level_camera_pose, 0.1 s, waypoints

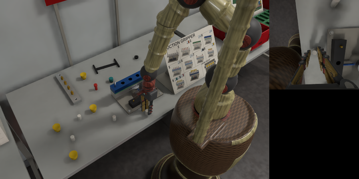R 62 979 777, 1 100 0, -59 0 80, 28. Base. Camera 1018, -1 72 69, 100 1 0
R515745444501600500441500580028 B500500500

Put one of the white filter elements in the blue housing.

R515745444500600501441500581014 B501501500
